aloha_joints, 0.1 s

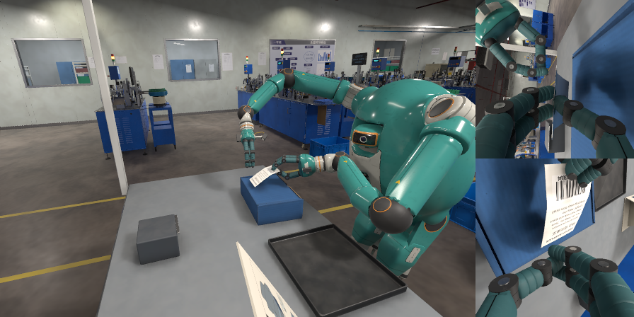R joints 115 56 -118 83 -18 42 101, 558 -82 952, 3 64 -77, 4 77 64, 0, tips 0 1 142, 12 1 146, -12 1 146. L joints 56 32 -72 127 -28 -80 83, 463 -33 944, 92 -34 -18, -20 -2 -98, 0, tips 0 6 145, 12 -7 146, -12 -7 146. Torso joints 461. Base. Camera 695 844 1304, -9 -94 -33, -99 11 -3
[0.970, 0.560, -1.258, 2.214, -0.496, -1.395, 1.443, 0.00, 0.000, 0.006, 0.145, 0.012, -0.007, 0.146, -0.012, -0.007, 0.146, 2.012, 0.974, -2.053, 1.447, -0.306, 0.727, 1.765, 0.00, 0.000, 0.001, 0.142, 0.012, 0.001, 0.146, -0.012, 0.001, 0.146, 0.461, 0.000, 0.000, 0.000]

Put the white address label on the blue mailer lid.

[0.967, 0.560, -1.258, 2.212, -0.497, -1.391, 1.447, 0.00, 0.000, -0.001, 0.142, 0.012, -0.001, 0.144, -0.012, -0.001, 0.144, 2.010, 0.973, -2.051, 1.445, -0.306, 0.730, 1.762, 0.00, 0.000, 0.004, 0.141, 0.012, -0.004, 0.143, -0.012, -0.004, 0.143, 0.461, 0.000, 0.000, 0.000]
